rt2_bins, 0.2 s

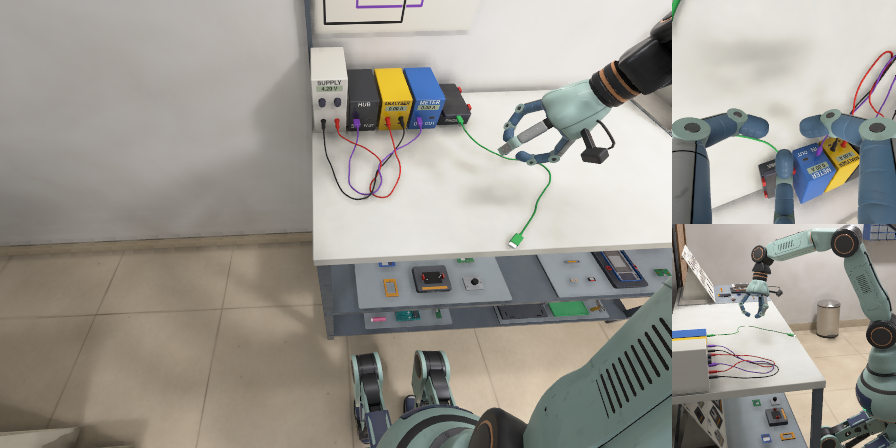R 460 -161 93, 22 36 -90, 47 77 43, 33, tips 0 -24 132, 21 12 133, -21 12 133. Base. Camera 74 205 451, 55 -4 -84, -7 -100 0

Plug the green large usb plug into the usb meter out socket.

0 114 127 126 125 129 154 197 128 128 128 128 128 128 128 128 128 128 128 128
